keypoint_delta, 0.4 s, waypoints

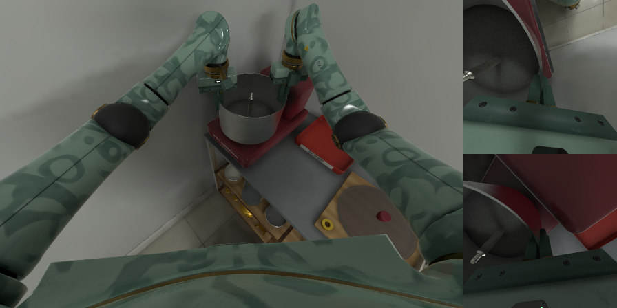R 179 380 477, 0 100 -1, 99 0 17, 3. L -42 379 433, 0 100 -1, -99 0 -17, 3. Base. Head -4 58. Camera 580, 0 85 53, 100 0 0

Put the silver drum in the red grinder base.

R500496500505500500496500498 L500496500505499500496499498 B500500500
